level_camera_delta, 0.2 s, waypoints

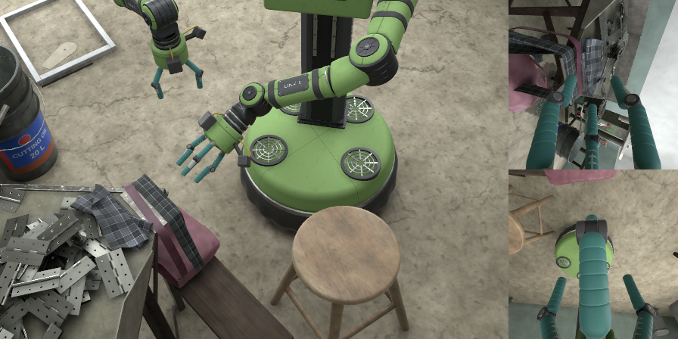R -265 1060 1040, 0 100 0, -97 0 23, 102. L -230 1101 802, -73 44 -53, -1 -78 -63, 54. Camera 1872, -6 81 58, 100 7 0

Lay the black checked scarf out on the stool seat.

R500520500500500500501 L500520500
